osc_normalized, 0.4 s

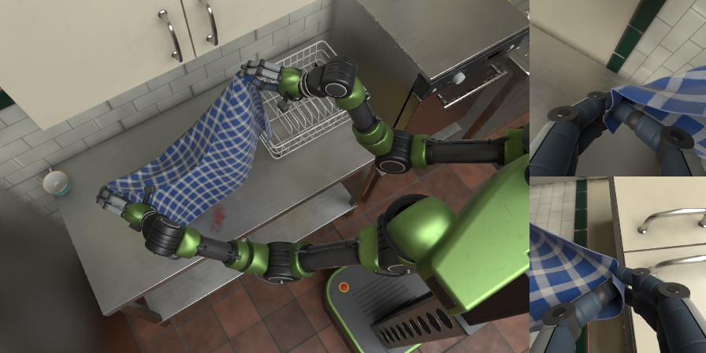R 624 310 1484, 73 69 4, -3 -3 100, 0, tips 0 -4 146, 12 5 147, -12 5 148. L 603 768 1308, 85 52 3, 24 -34 -91, 0, tips 0 5 145, 12 -3 147, -12 -4 147. Camera 12 596 2360, 36 -19 -91, -51 -86 -3

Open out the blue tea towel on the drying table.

[0.171, -0.031, -0.354, -0.032, 0.036, -0.023, 1.00, 0.000, 0.000, 0.000, 0.000, 0.000, 0.000, 0.000, 0.000, 0.000, 0.194, 0.298, 0.190, 0.299, 0.104, 0.171, 1.00, 0.000, 0.000, 0.000, 0.000, 0.000, 0.000, 0.000, 0.000, 0.000]
